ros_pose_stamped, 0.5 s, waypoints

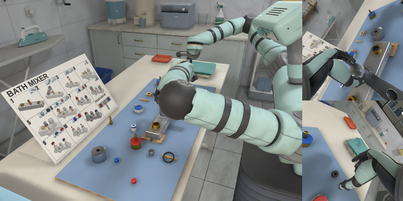R 541 -371 111, 0 0 -100, 31 -95 0, 47, tips 12 1 105, 15 80 106, 4 41 84. L 547 -1 108, 1 0 -100, -91 41 -1, 46, tips 13 -10 104, 20 -69 105, 6 -69 105. Base. Camera 264 759 587, 36 -79 -50, -92 -40 -3
right_pose: {position: {x: 0.5407, y: -0.3711, z: 0.1108}, orientation: {x: -0.988, y: -0.157, z: -0.001, w: 0.000}}
right_gripper: {position: 0.0471}
right_thumb: {thumb_x: 0.0123, thumb_y: 0.0009, thumb_z: 0.1049}
right_index: {index_x: 0.0152, index_y: 0.0798, index_z: 0.1060}
right_middle: {middle_x: 0.0042, middle_y: 0.0414, middle_z: 0.0836}
left_pose: {position: {x: 0.5469, y: -0.0010, z: 0.1079}, orientation: {x: -0.543, y: 0.840, z: -0.002, w: 0.002}}
left_gripper: {position: 0.0460}
left_thumb: {thumb_x: 0.0133, thumb_y: -0.0100, thumb_z: 0.1044}
left_index: {index_x: 0.0199, index_y: -0.0686, index_z: 0.1051}
left_middle: {middle_x: 0.0055, middle_y: -0.0687, middle_z: 0.1055}
base: {forward: 0.0000, left: 0.0000, turn_left: 0.000}

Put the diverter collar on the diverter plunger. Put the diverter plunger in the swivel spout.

right_pose: {position: {x: 0.5407, y: -0.3713, z: 0.1108}, orientation: {x: -0.987, y: -0.162, z: -0.002, w: -0.002}}
right_gripper: {position: 0.0806}
right_thumb: {thumb_x: 0.0123, thumb_y: -0.0107, thumb_z: 0.1030}
right_index: {index_x: 0.0200, index_y: 0.0892, index_z: 0.1040}
right_middle: {middle_x: 0.0050, middle_y: 0.0896, middle_z: 0.1056}
left_pose: {position: {x: 0.5465, y: -0.0013, z: 0.1085}, orientation: {x: -0.543, y: 0.840, z: -0.002, w: 0.002}}
left_gripper: {position: 0.0459}
left_thumb: {thumb_x: 0.0131, thumb_y: -0.0101, thumb_z: 0.1044}
left_index: {index_x: 0.0199, index_y: -0.0693, index_z: 0.1056}
left_middle: {middle_x: 0.0050, middle_y: -0.0691, middle_z: 0.1055}
